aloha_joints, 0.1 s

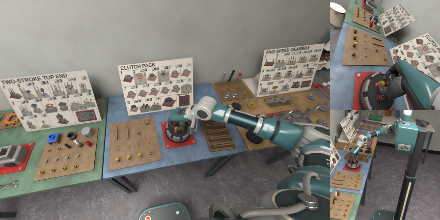R joints 38 59 -63 109 65 -44 -10, 466 -141 908, 1 -1 -100, 59 81 -1, 9, tips 16 30 124, 15 64 126, 7 44 68, -10 40 61, -22 40 55. Torso joints 813. Base. Head -11 53. Camera 126 -19 1526, 59 -11 -80, -19 -98 0
[0.667, 1.023, -1.101, 1.909, 1.133, -0.772, -0.169, 0.10, 0.016, 0.030, 0.124, 0.015, 0.064, 0.126, 0.007, 0.044, 0.068, -0.010, 0.040, 0.061, -0.022, 0.040, 0.055, 0.813, 0.000, 0.000, 0.000, -0.192, 0.924]

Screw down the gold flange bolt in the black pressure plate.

[0.755, 0.983, -1.139, 1.772, 1.513, -0.874, -0.744, 0.10, 0.015, 0.030, 0.124, 0.015, 0.064, 0.126, 0.006, 0.044, 0.072, -0.010, 0.040, 0.063, -0.021, 0.039, 0.058, 0.813, 0.000, 0.000, 0.000, -0.193, 0.924]
